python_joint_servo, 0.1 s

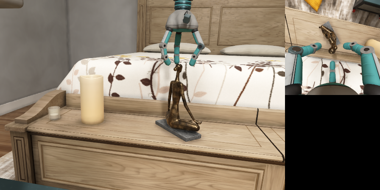R joints 34 55 14 60 0 51 -105, 549 -437 707, 0 0 -100, 32 95 0, 81, tips 0 -51 179, 43 25 179, -44 25 179. Camera -295 -468 762, 96 19 -23, 20 -98 3
arm.servo_j([0.592, 0.955, 0.243, 1.051, 0.002, 0.896, -1.835])
arm.gripper.move(0.081)
arm.move_thumb(0.000, -0.051, 0.179)
arm.move_index(0.043, 0.025, 0.179)
arm.move_middle(-0.044, 0.025, 0.179)

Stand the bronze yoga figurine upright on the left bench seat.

arm.servo_j([0.592, 1.037, 0.249, 0.998, 0.002, 0.857, -1.835])
arm.gripper.move(0.076)
arm.move_thumb(0.000, -0.047, 0.179)
arm.move_index(0.040, 0.023, 0.179)
arm.move_middle(-0.041, 0.023, 0.179)
